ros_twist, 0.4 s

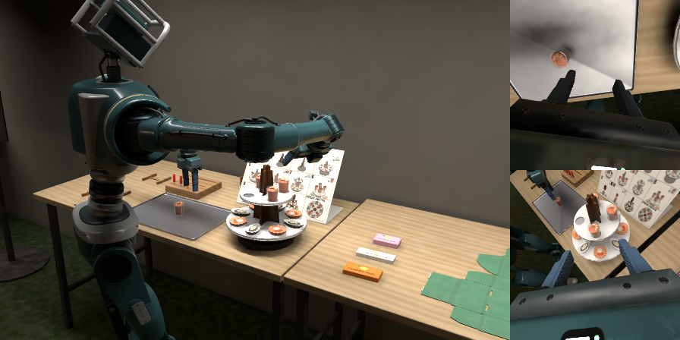R 521 -199 1110, 0 76 -65, 100 0 0, 75. L 320 253 904, 1 0 -100, 17 -99 0, 62. Base. Camera -198 -1380 1543, 41 85 -32, 90 -44 0

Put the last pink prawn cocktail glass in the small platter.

right_twist: {linear: {x: 0.000, y: 0.000, z: 0.000}, angular: {x: 0.00, y: 0.00, z: 0.00}}
right_gripper: {position: 0.075}
left_twist: {linear: {x: -0.053, y: 0.150, z: -0.106}, angular: {x: 0.00, y: 0.00, z: -0.19}}
left_gripper: {position: 0.062}
cmd_vel: {linear: {x: 0.000, y: 0.000}, angular: {z: 0.000}}
